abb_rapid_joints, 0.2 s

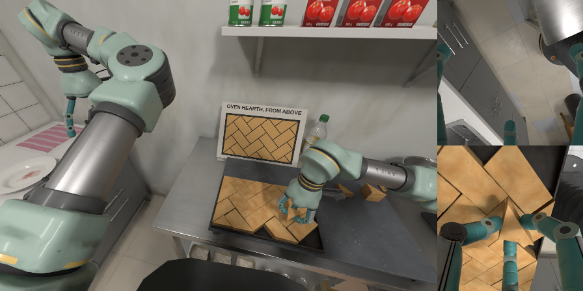R joints 80 45 -83 124 -134 114 72, 405 -188 139, 0 0 -100, -85 52 0, 24, tips 0 -18 146, 19 11 147, -17 10 147. L joints 112 -10 84 80 -64 -129 62, 485 434 379, 0 0 -100, 0 -100 0, 142, tips 0 82 147, 71 -41 147, -71 -41 147. Torso joints 480. Base. Camera 112 12 627, 77 11 -63, 14 -99 0
T_ROB_R: MoveAbsJ [80.5,45.1,-83.4,124.3,-133.6,114.4,72.2], vmax, fine, tool0;
T_ROB_R: g_MoveTo 23.5;
T_ROB_R: Set_thumb [0.0,-18.3,146.1];
T_ROB_R: Set_index [18.7,10.6,146.7];
T_ROB_R: Set_middle [-16.9,9.8,146.5];
T_ROB_L: MoveAbsJ [112.1,-9.7,83.9,80.1,-63.7,-129.1,62.5], vmax, fine, tool0;
T_ROB_L: g_MoveTo 142.1;
T_ROB_L: Set_thumb [0.0,82.0,146.6];
T_ROB_L: Set_index [71.1,-41.0,146.5];
T_ROB_L: Set_middle [-71.1,-41.0,146.5];
Set_torso [479.9];
Set_base [0.0,0.0,0.0];

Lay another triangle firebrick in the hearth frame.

T_ROB_R: MoveAbsJ [78.3,40.2,-80.7,128.0,-136.6,119.0,91.2], vmax, fine, tool0;
T_ROB_R: g_MoveTo 8.5;
T_ROB_R: Set_thumb [0.0,-10.9,143.1];
T_ROB_R: Set_index [6.6,4.5,141.5];
T_ROB_R: Set_middle [-5.3,4.5,141.5];
T_ROB_L: MoveAbsJ [112.2,-9.7,83.9,80.1,-63.7,-129.1,62.6], vmax, fine, tool0;
